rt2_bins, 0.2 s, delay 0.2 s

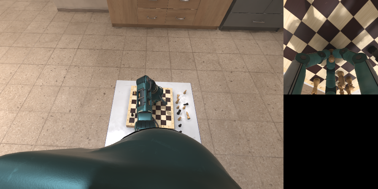R 517 88 470, 0 0 -100, -44 90 0, 6, tips 0 -10 152, 11 6 152, -9 5 152. Camera 94 23 1264, 48 17 -86, 34 -94 0

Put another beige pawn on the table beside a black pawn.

0 103 125 136 127 129 131 255 128 128 128 128 128 128 128 128 128
